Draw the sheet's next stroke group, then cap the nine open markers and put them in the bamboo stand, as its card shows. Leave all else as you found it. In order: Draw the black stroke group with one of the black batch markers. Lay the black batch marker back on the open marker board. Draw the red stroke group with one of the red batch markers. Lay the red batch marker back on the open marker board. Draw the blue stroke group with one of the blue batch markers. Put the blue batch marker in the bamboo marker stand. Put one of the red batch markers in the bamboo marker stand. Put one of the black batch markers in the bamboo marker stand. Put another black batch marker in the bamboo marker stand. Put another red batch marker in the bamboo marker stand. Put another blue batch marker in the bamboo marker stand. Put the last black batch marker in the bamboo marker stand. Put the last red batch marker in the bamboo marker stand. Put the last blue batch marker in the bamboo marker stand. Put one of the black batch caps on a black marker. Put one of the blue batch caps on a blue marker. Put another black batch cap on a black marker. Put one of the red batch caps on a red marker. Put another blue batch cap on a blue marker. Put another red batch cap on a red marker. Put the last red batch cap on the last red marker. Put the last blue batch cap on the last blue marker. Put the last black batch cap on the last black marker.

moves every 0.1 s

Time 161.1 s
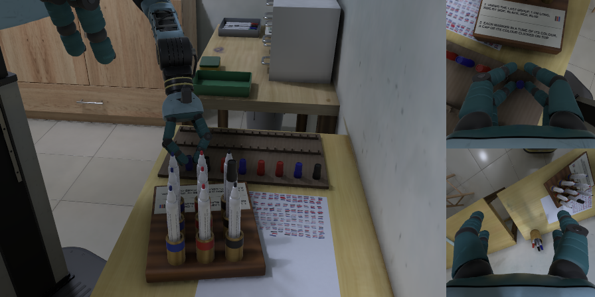C531 R461527322501600502555498583112t519434631i519566631m481566631r481434631e393503319 L483613427518582446404504474008t519512631i519488631m481485631r481514631e452550529

Lt500495500i500506500m500499500r500501500
Lt500495500i500506500m500499500r500501500
L499499500t500495500i500505500
L499494500t500499499i500502499m500503499r500496499
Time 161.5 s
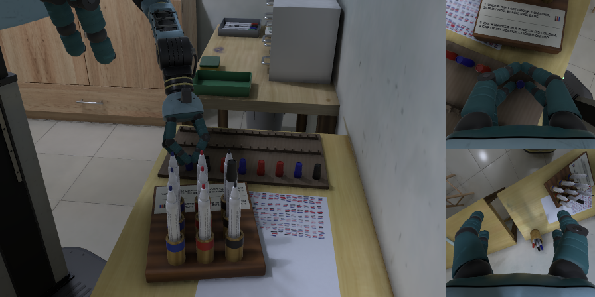C531 R461527322501600502555498583112t519434631i519566631m481566631r481434631e393503319 L483613427518582446404504474000t519507631i519493632m481484631r481515631e452550529

L499487499t500496498i500508496m500510497r500489497
L499478499t500493496i500512494m500514495r500486495
L498469498t500493497i500511495m500513496
L500459493500499500500e512490500
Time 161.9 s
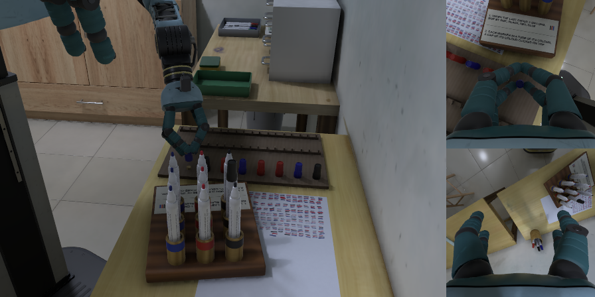C531 R461527322501600502555498583112t519434631i519566631m481566631r481434631e393503319 L483606427518582446404504474000t519506630i519495631m481487631r481512631e453548530

L501450485500497500500e514498493
L504443473499494500500
L506441462499492500500
L507441452499490500500
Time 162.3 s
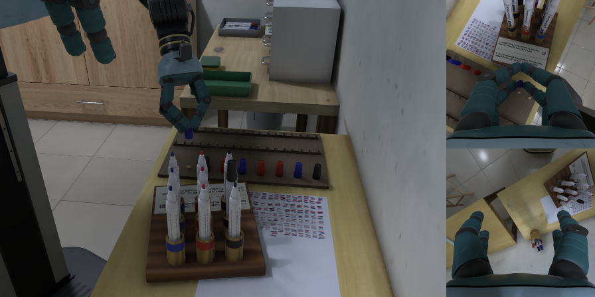C531 R461527322501600502555498583112t519434631i519566631m481566631r481434631e393503319 L485587418522582447406503467000t519506630i519495631m481487631r481512631e458551524

L505444445500490500500
L499452440500489500500
L493462437500488500500
L487475440500489500500
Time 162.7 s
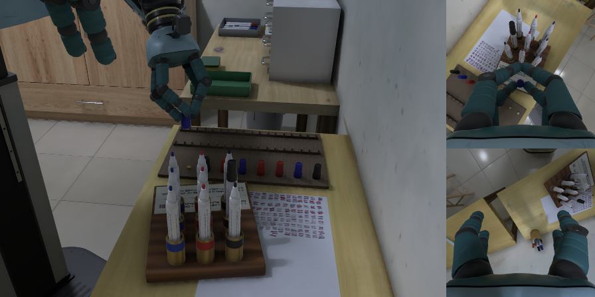C531 R461527322501600502555498583112t519434631i519566631m481566631r481434631e393503319 L485572397528582451411503455000t519506630i519495631m481487631r481512631e466562497

L484486447500490500500e506507431
L485499461499493499500
L489508475499495499500
L494509488
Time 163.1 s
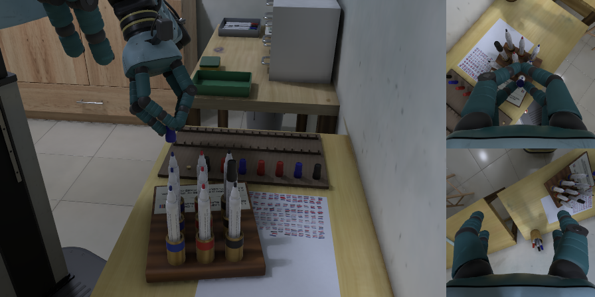C531 R461527322501600502555498583112t519434631i519566631m481566631r481434631e392503319 L481572384533582453415504447000t519506630i519495631m481487631r481512631e467564478

hold
hold
hold
L499500501
hold
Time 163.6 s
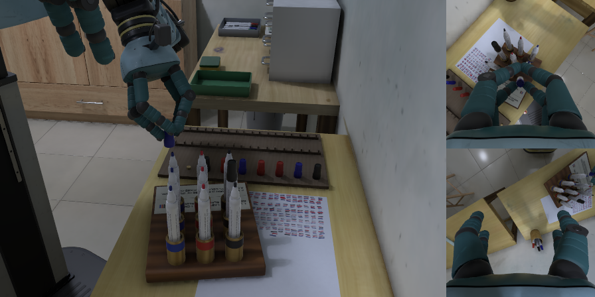C531 R461527322501600502555498583112t519434631i519566631m481566631r481434631e392503319 L481573383533582453415504447000t519506630i519495631m481487631r481512631e466565477

L498499503
L496497507
L495497508
hold
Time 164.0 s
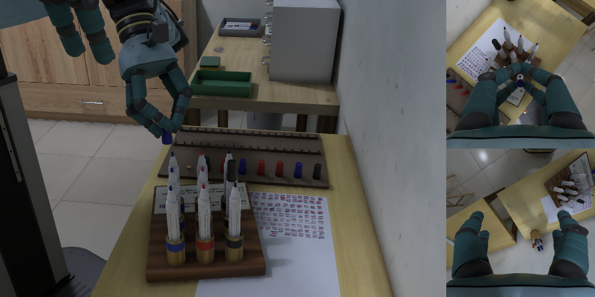C531 R461527322501600502555498583112t519434631i519566631m481566631r481434631e392503319 L480572385533582453415504447000t519506630i519495631m481487631r481512631e466565478

L498499503
L499499502
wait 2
L500500501t500493497i500512494m500513494r500486494
L501501500t500489495i500517491m500518491r500481491
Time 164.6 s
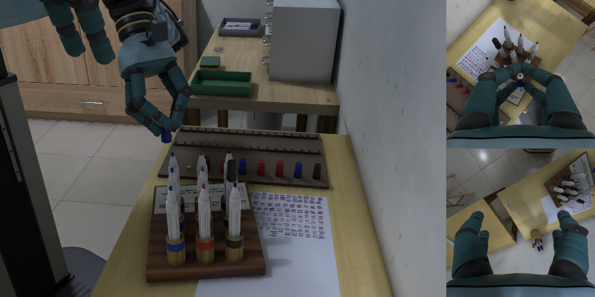C531 R461527322501600502555498583112t519434631i519566631m481566631r481434631e392503319 L480572385533582453415504447000t519506630i519495631m481488631r481512631e466565479

L501503499i500518490m500519491r500480491
L502504497r500480490
L502504496i500518490
L503502496
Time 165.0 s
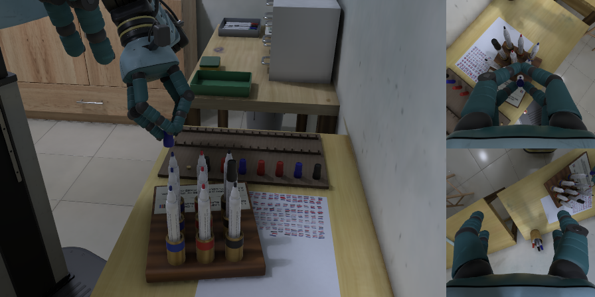C531 R461527322501600502555498583112t519434631i519566631m481566631r481434631e392503319 L480573384533582453415504447000t519506630i519495631m481488631r481511631e465565478

L503502496
L503502496
L502503497
L501504498
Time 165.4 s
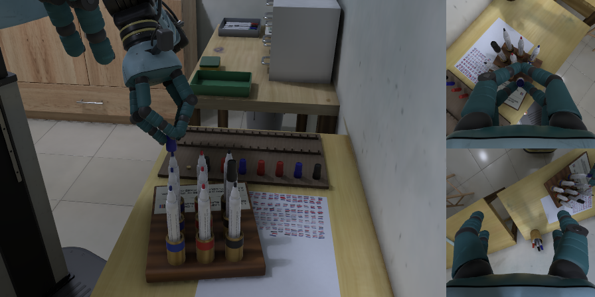C531 R461527322501600502555498583112t519434631i519566631m481566631r481434631e392503319 L482574383533582453415504447000t519506630i519495631m481488631r481511631e465565477

L501505499
L500506500
L500507501
L500507502
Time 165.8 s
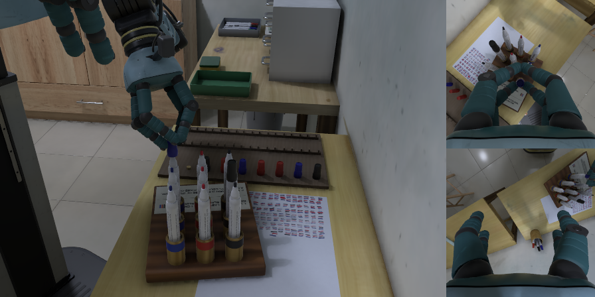C531 R461527322501600502555498583112t519434631i519566631m481566631r481434631e392503319 L482576382533582453415504447000t519506630i519495631m481488631r481511631e465565478

L500507502
L499507502
L499507501
L499507501
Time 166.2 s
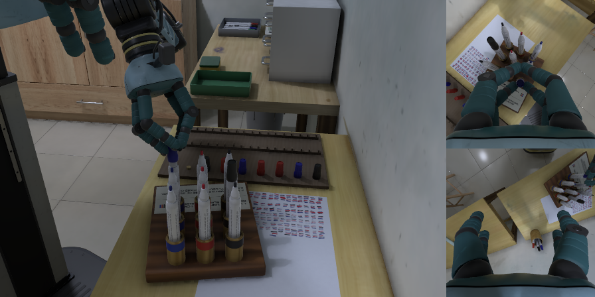C531 R461527322501600502555498583112t519434631i519566631m481566631r481434631e392503319 L482579383533582453415504447000t519506630i519495631m481488631r481511631e464566479

L499507501
L499507501t500489495
L500508501r500481491
L500507501
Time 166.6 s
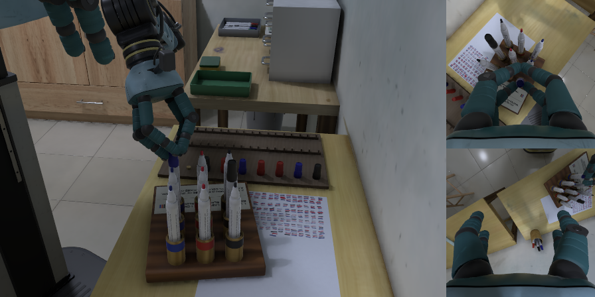C531 R461527322501600502555498583112t519434631i519566631m481566631r481434631e392503319 L482581383533582453415504447000t519506630i519495631m481488631r481511631e463567480

L499507501
L499506501
hold
hold
hold
